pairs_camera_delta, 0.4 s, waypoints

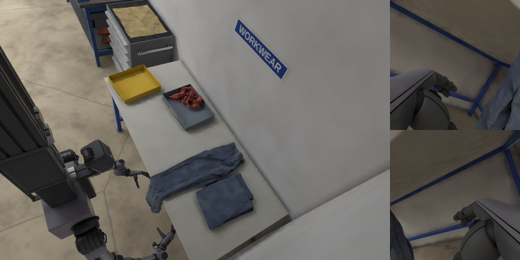R -210 690 1748, -30 -51 81, 94 -32 15, 96, tips 15 -12 123, 26 105 124, 5 106 125, -16 106 121, -40 102 103. L -398 413 1910, 56 83 3, -78 54 -32, 96, tips 15 10 124, 26 -103 125, 5 -103 125, -16 -103 122, -39 -98 105. Base. Camera 2415, 16 -56 -81

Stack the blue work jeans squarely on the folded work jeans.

R: position x=+0 y=+1 z=+0 thumb thumb_x=+0 thumb_y=+0 thumb_z=+0 index index_x=+1 index_y=+0 index_z=+0 middle middle_x=+0 middle_y=+0 middle_z=+0 ring ring_x=+0 ring_y=+0 ring_z=+0 little little_x=+0 little_y=+0 little_z=+0 | L: position x=+17 y=+46 z=-17 rotation rx=-5.1 ry=+0.6 rz=+3.7 grip=-19 thumb thumb_x=+0 thumb_y=-14 thumb_z=+1 index index_x=-1 index_y=+10 index_z=+1 middle middle_x=+0 middle_y=+8 middle_z=+0 ring ring_x=+1 ring_y=+11 ring_z=-1 little little_x=+1 little_y=+6 little_z=+3 | base forward=+0 left=+0 turn_left=+0.0
